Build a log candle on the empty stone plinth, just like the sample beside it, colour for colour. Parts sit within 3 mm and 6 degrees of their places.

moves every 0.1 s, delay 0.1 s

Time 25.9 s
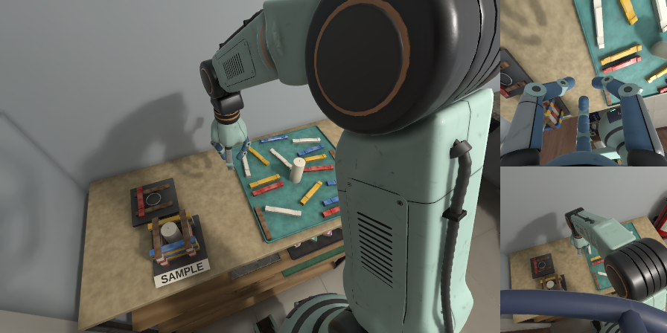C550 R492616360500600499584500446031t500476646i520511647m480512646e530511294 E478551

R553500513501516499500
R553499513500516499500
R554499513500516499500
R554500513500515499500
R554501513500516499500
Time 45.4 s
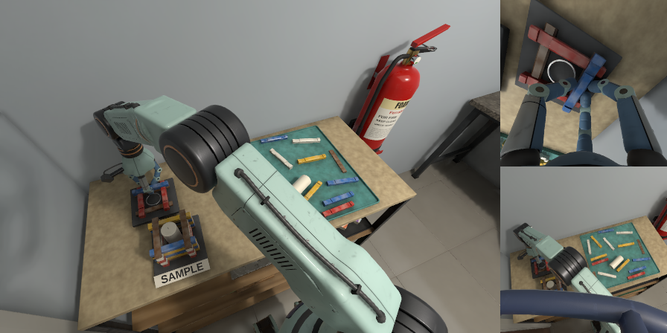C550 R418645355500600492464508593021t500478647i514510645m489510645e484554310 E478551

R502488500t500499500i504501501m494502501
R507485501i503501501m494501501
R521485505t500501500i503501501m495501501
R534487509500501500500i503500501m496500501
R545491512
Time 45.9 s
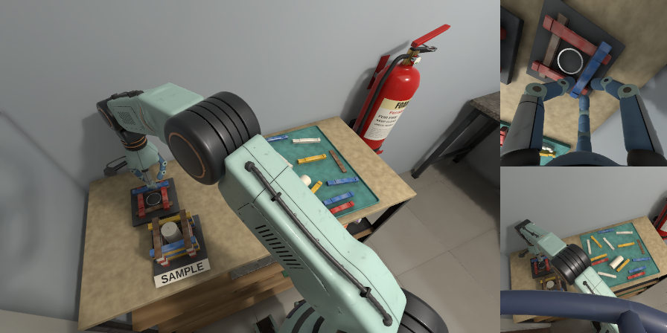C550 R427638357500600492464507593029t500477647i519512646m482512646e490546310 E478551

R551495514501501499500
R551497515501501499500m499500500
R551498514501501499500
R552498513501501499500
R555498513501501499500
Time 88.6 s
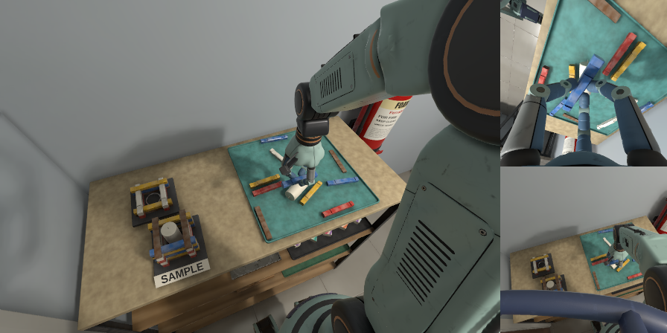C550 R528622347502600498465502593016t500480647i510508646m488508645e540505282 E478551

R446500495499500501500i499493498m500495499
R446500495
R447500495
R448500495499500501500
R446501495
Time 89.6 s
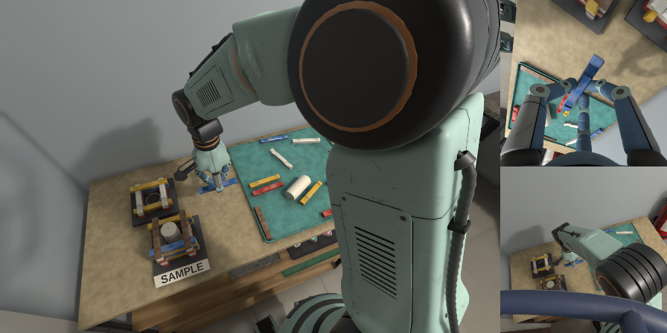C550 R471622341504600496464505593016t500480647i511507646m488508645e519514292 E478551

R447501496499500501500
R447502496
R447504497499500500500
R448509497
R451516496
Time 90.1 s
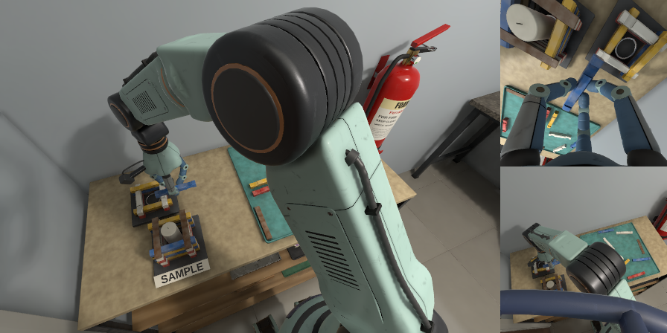C550 R442623339504600495464507593016t500480647i511507646m488508645e501525297 E478551

R457522496499500501500
R469527497
R483527498
R493522499
R498513500
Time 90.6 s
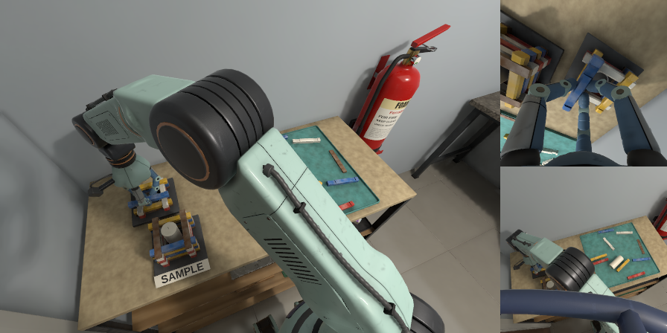C550 R425636337504600493464508593016t500480647i511507646m488508645e489537300 E478551

hold
R501501501
hold
R500500500
R500500500501500499500
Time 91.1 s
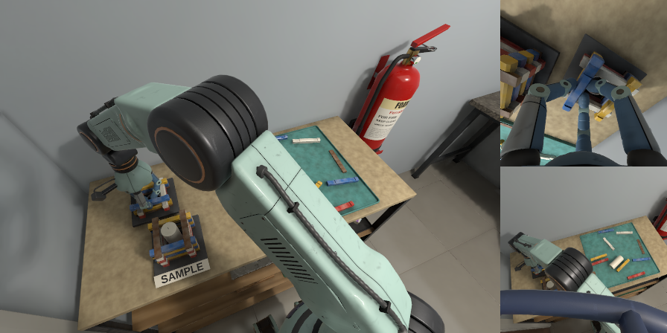C550 R425638338503600494464507593016t500480647i511507646m488508645e489538300 E478551

R500501502501501498500
R500503502501502498500
R500505502
R501505501
R501505501
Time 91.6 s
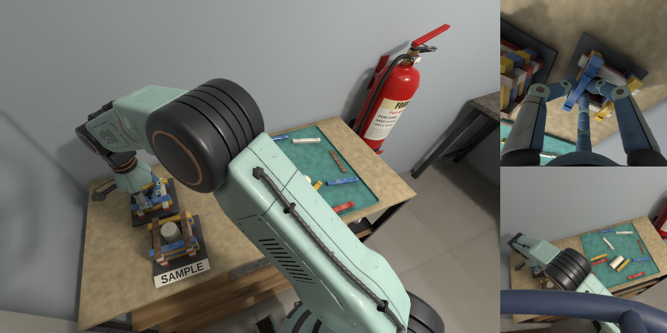C550 R425639338506600495466507594016t500480647i511507646m488508645e488539300 E478551

R500504500
hold
hold
hold
R500502499
R500503499
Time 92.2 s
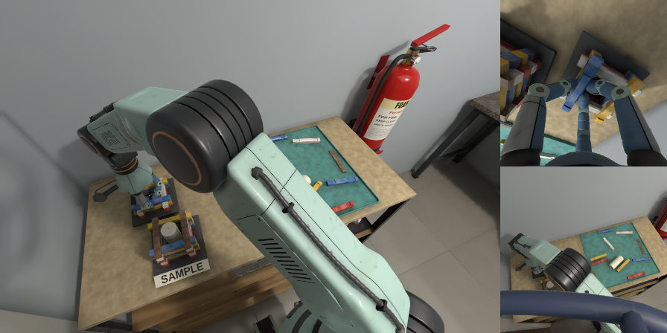C550 R425640338505600495466506594016t500479647i510506645m488507645e488539300 E478551

R500504499
R500504499
hold
hold
R500501500
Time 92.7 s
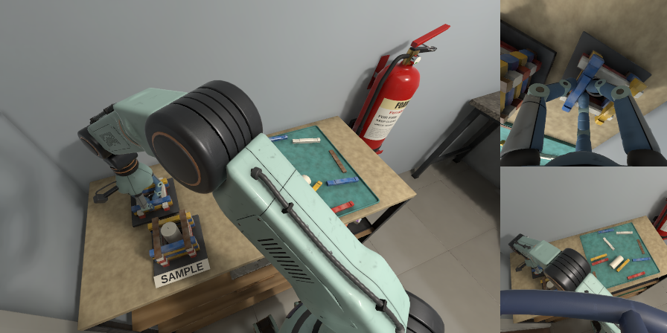C550 R425641338505600495466507594016t500479647i510507646m488507645e488540300 E478551

Rt500507497i499496499m499497499
R500502500t500502499i500499500m500499500
Rt500499500i501500500m499501500
Rt500497500i503501500m497501500
Rt500495500i505502500m495502500
R500498499
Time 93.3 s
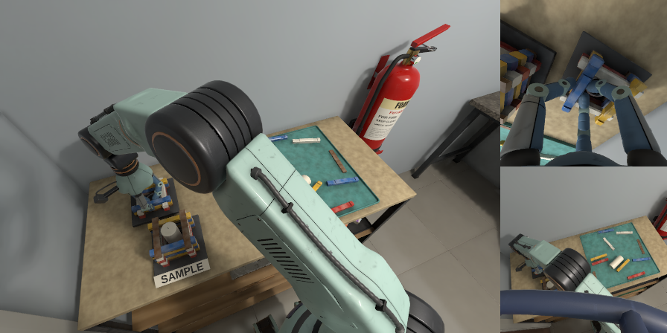C550 R425641338506600495466507594021t500476647i512508646m485509645e487540300 E478551

R501494499t500499500
R502488500t500502500i505503501m497501501
R504483501m498501501
R514481503m498501501
R527482506501499500500i502501500
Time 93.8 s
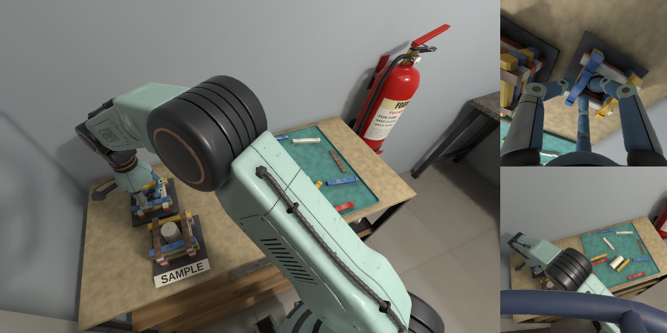C550 R428635339505600495466506594029t500476647i518511647m481511646e491535299 E478551

R540485509i502500500
R548490510500499501500m499501500
R551494510500499501500
R550496510501499500500
R549498510501499500500
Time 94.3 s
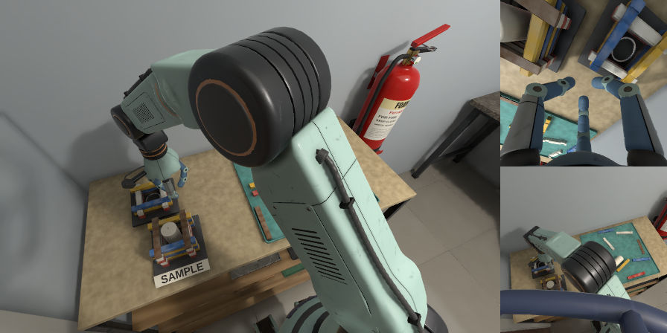C550 R450630343504600496464505593031t500476647i520511647m480511646e507522298 E478551

R548499510
R550499511500499500500
R550499511501499500500
R551499510501499500500
R552499509501499500500
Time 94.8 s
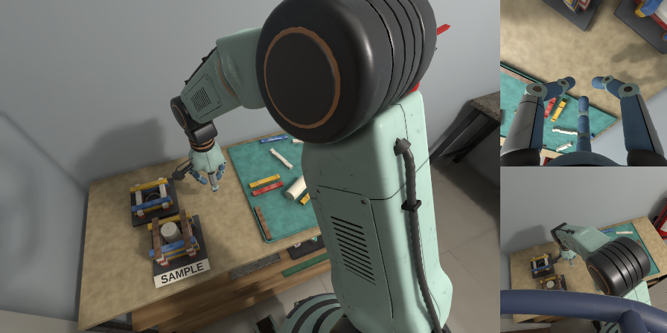C550 R477629349502600498462503593031t500476647i520511647m480512646e522515296 E478551

R551501510501499500500
R549504511501499500500
R547510512
R546516512501499500500
R537522508
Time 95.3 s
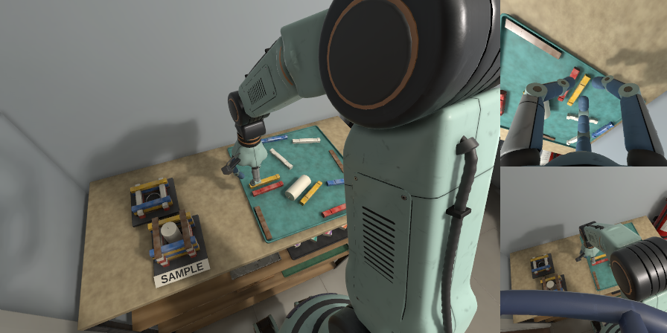C550 R507633356500600499460501592031t500476647i520511647m480512646e532512297 E478551

R526526505
R513523503
R504517502501500500500
R501509500
hold
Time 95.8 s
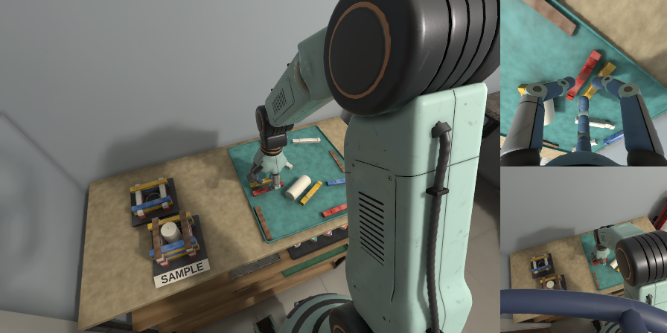C550 R514643358500600500460500592031t500476647i520511647m480512646e532516303 E478551

hold
hold
R499502500500499500500t500499499i502501500m498501500
R499505499
R500507499t500499500i501501500
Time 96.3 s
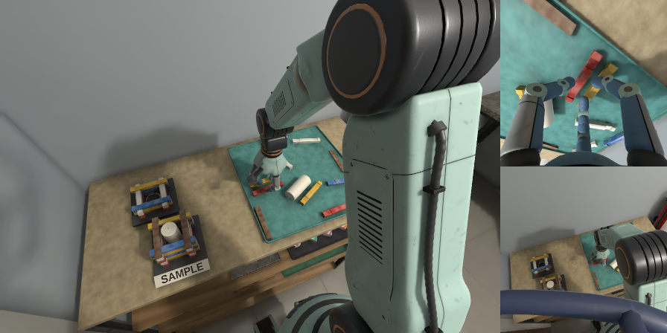C550 R514644358500600500459500591032t500476647i521512647m479512646e532516303 E478551

R500507500
R500506500
R500504500
R500503499
R501503497
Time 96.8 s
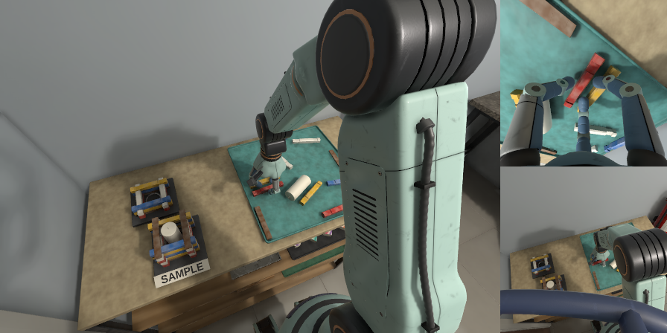C550 R514647357500600500459500591034t500475647i522512647m478513646e531517305 E478551

R501504497
R502504497
R502504496
R502503496
hold
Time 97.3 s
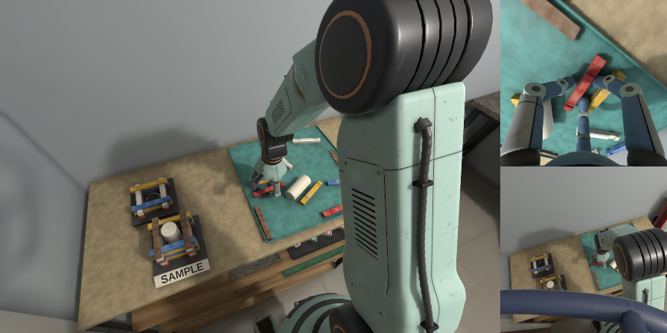C550 R515649356500600500459500591034t500475647i521512647m478513646e531517305 E478551

hold
hold
Rt500506500i496497500m503498501
hold
Rt500506500i496497500m504498500
Rt500506500i495498500m505497500
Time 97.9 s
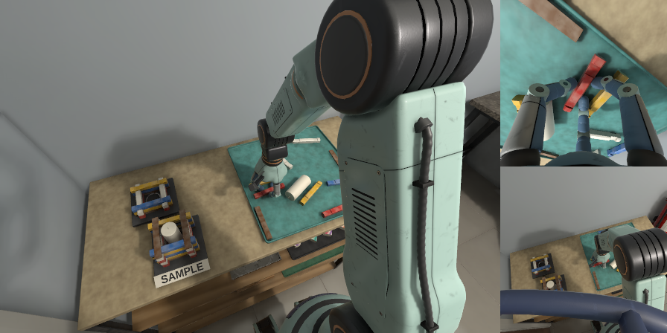C550 R515649355500600500459500591026t500480647i518510647m481511647e531517305 E478551

Rt500501500i499500500m505497500
Rt500500499m505496499
Rm506496499
Rm504497499
R500498500t500506498i495496498m504497498
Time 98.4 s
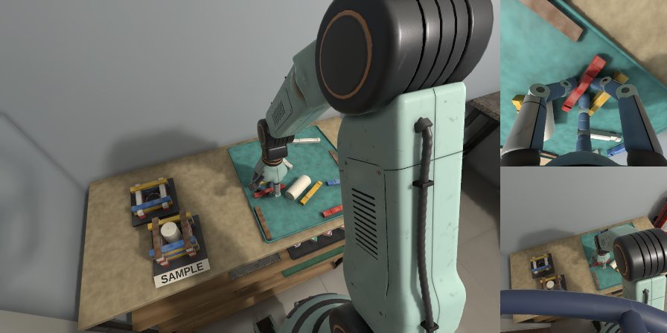C550 R515649355500600500459500591022t500480647i517511647m486509647e531517305 E478551

R499496499t500509497i492495496m505496496
R498489499501499500500i493495497
R497478499500496500500i496496498m503495497
R491471498500492499500i500496499
R480470497500487499500m501495499
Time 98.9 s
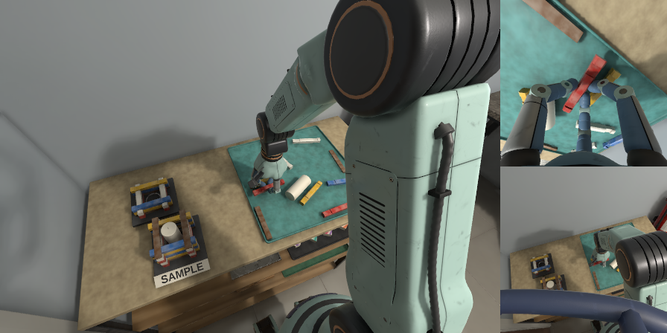C550 R513641355501600501454499589015t500482647i512509645m489509645e532514299 E478551

R469474496500483499500i497496498m503496498
R463482495500482499500
R458488495500482499500
R456494495499482499500
R455498495499482500500
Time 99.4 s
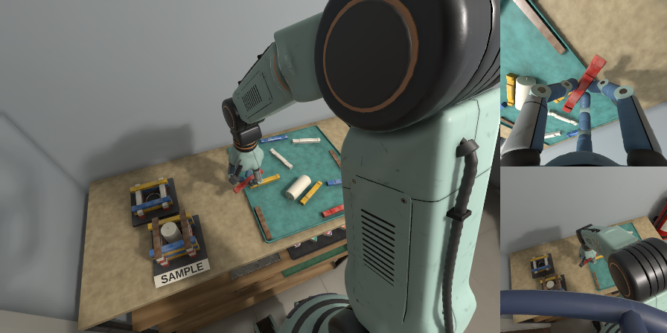C550 R492631352503600502427501569016t500482647i512509645m490509645e526513295 E478551

R456500495500483500500
R457500494500483500500
R456499493500482500500
R457500493499482499500
R458500494499482499500
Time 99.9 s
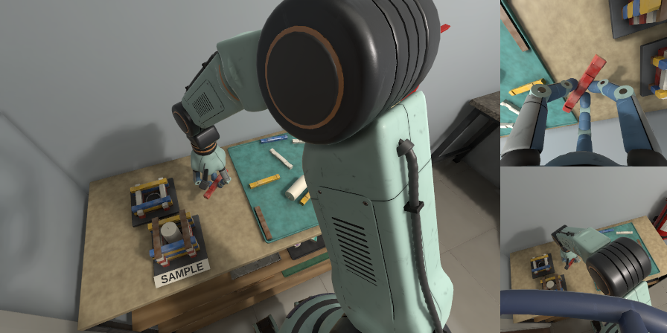C550 R468631348504600502409503540016t500482647i512509645m490509645e515518297 E478551

R458500494500482500500
R457499494500482500500
R456499495499482500500
R457500495499483500500
R457501494500483499500
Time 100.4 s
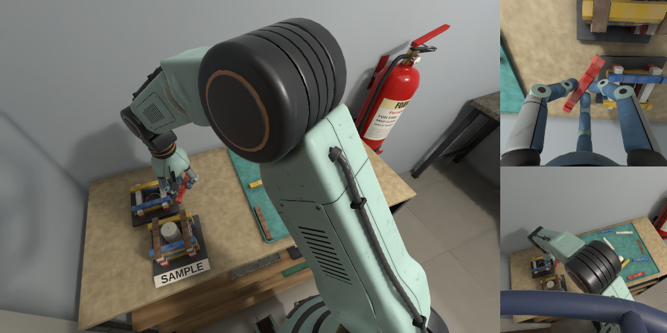C550 R445630345504600502400504507016t500482647i511509645m490509645e502525298 E478551

R456501494500482499500
R456501495499482500500
R457502495499483500500
R458504495499483499500
R462507496500484499500
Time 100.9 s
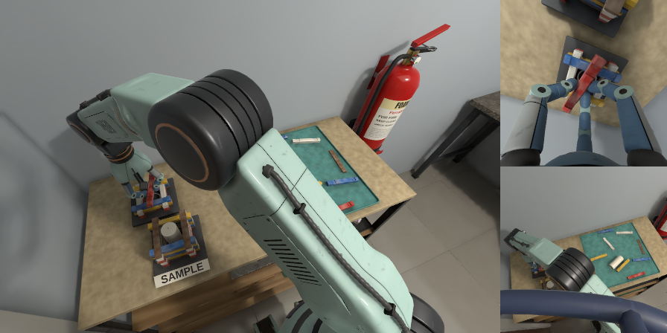C550 R421631342506600502404507474015t500482647i511509645m490509645e487539299 E478551

R471509497500488500500
R485510498500494501500
R494508499500497501500
R499504500
hold
